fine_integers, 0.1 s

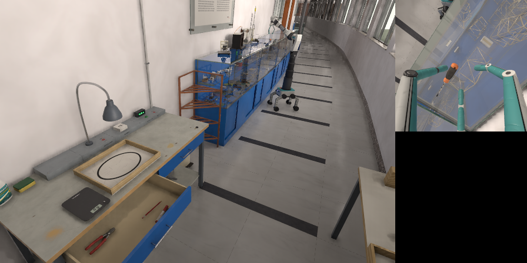R 205 -785 1338, 0 1 -100, 91 -42 0, 78, tips 0 -45 199, 39 22 199, -40 23 199. Base. Camera 2048 4100 1778, -6 -87 -49, -100 7 1
20550,-78495,133804,-26441,-16855,-31,7809,0,-4547,19942,3944,2231,19891,-3957,2258,19915,0,0,0

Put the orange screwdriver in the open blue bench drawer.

18458,-80772,131834,-26673,-16609,51,7865,0,-4568,19944,3978,2240,19894,-3992,2267,19918,2,4,0
